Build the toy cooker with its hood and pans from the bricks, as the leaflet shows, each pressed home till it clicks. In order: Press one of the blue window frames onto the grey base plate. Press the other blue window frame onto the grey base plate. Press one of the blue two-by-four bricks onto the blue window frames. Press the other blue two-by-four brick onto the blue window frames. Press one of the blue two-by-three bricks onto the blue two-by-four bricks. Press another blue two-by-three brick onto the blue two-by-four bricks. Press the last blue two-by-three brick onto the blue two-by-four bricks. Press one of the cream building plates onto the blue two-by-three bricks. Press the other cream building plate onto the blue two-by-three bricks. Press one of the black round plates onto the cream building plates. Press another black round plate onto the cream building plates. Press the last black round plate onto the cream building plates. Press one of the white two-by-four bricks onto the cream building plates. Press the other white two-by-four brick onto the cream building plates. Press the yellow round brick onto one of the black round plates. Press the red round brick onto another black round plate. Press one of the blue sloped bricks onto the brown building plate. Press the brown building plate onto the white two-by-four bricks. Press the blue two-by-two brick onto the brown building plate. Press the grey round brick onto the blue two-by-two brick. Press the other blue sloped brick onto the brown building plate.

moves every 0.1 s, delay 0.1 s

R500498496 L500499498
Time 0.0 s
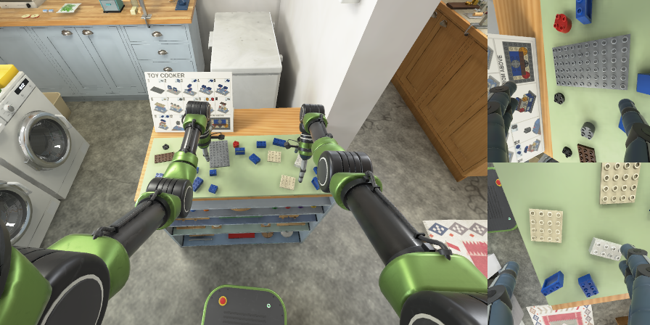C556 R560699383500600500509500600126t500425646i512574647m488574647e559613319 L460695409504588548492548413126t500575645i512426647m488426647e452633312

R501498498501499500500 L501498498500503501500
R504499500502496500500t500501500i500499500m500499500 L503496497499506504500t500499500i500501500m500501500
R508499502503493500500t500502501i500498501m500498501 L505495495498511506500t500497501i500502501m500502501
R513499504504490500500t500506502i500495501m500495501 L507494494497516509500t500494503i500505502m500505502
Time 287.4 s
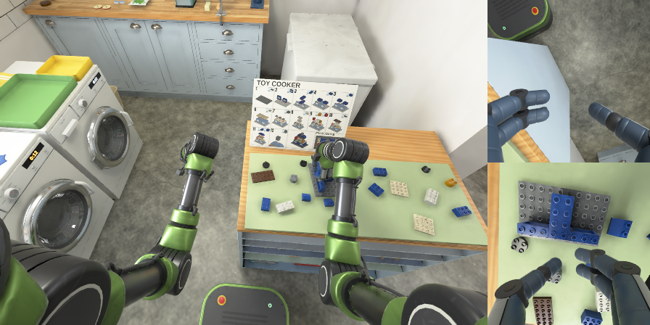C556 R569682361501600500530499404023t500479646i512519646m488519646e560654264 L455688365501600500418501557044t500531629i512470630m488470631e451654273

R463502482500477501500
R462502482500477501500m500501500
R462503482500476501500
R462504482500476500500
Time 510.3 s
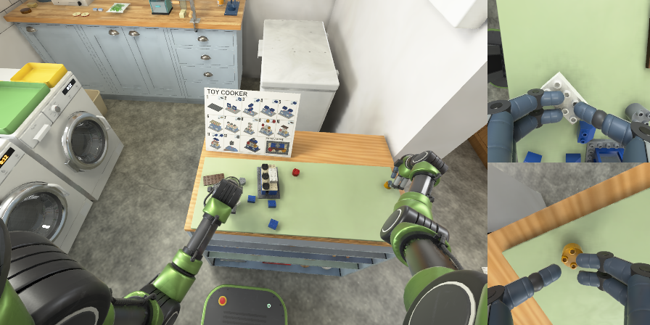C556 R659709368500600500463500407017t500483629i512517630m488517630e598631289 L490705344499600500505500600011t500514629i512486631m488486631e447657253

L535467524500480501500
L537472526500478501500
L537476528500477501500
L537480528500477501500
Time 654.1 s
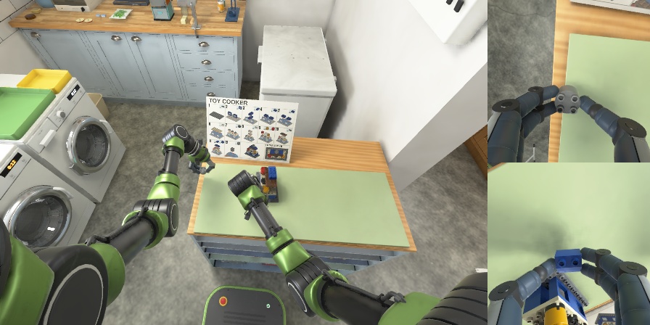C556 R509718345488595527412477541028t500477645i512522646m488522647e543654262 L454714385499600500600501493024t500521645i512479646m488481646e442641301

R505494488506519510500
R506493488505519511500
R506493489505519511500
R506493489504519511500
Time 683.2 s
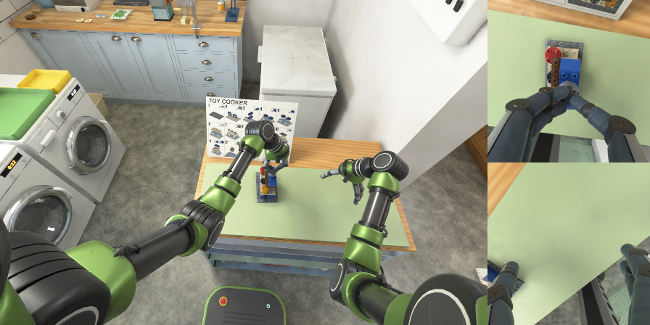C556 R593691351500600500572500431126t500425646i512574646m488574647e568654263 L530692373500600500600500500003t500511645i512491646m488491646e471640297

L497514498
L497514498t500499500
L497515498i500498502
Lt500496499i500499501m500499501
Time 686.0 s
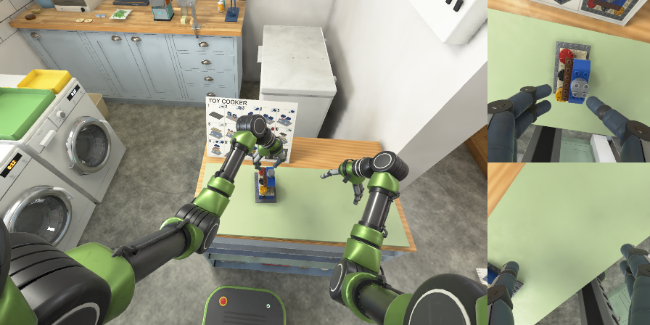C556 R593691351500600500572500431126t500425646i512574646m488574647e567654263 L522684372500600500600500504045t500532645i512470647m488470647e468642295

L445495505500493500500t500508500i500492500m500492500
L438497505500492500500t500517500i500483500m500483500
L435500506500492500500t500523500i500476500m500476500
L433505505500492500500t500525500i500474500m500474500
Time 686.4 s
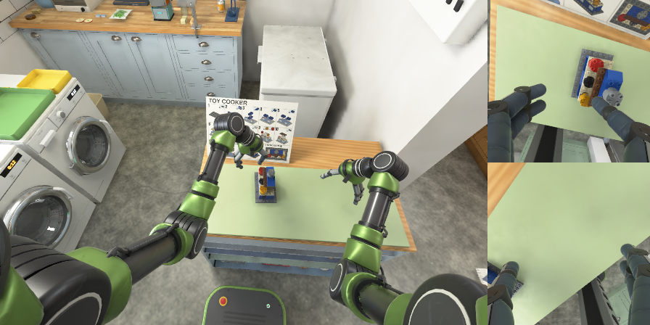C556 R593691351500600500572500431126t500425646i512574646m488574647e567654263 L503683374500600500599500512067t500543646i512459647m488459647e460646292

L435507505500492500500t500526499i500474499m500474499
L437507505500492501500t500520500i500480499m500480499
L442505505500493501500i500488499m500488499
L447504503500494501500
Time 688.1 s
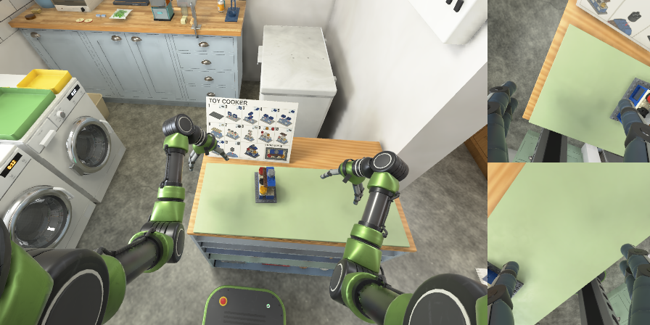C556 R593691351500600500572500431126t500425646i512574646m488574647e568654263 L464686378499600500596501528126t500575646i512426646m488426646e446649288

done
